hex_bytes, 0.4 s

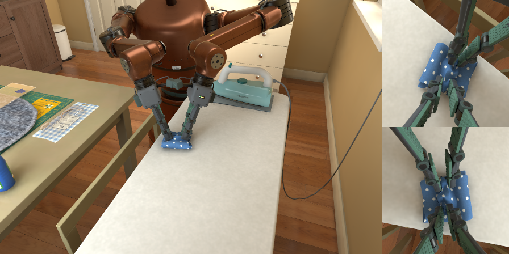R -81 575 757, 33 93 -17, 13 -23 -97, 10. L -18 568 754, -29 94 -17, -13 14 98, 15. Camera 1302, 0 59 81, 100 0 0

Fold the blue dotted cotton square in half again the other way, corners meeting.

8117DF7CD800800800E8F80C81C7F57FD8067FFE4E
